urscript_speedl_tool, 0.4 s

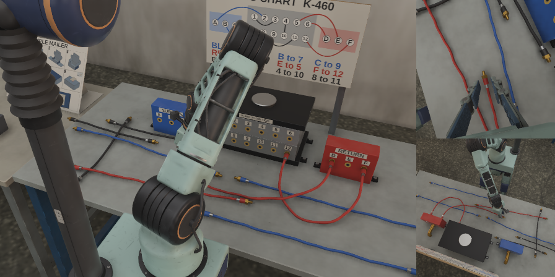R -90 876 1000, -24 96 12, 47 1 88, 31. Base. Camera 1782, 0 61 80, 100 0 0

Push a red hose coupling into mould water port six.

speedl(in_tool([-0.024, 0.001, 0.067, -0.01, 0.02, 0.02]), a=5)
rq_move(198)
set_base([0.000, 0.000, 0.000])
